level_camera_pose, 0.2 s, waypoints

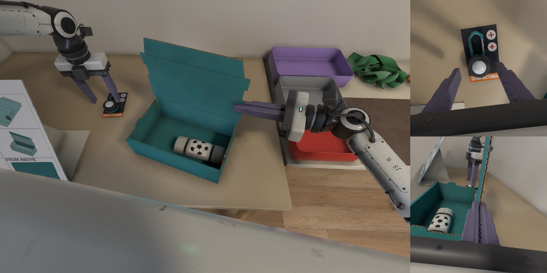R 93 389 342, -92 17 35, 35 -2 93, 2. L -357 489 467, -1 100 0, 100 1 7, 71. Base. Head 12 58. Camera 544, 0 85 53, 100 0 0
R523597335408517535535498593002 L411622367499600500600501507071 B500500500 E500500

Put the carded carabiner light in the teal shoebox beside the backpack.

R523597335408517535535498594000 L411625367500600500600500507070
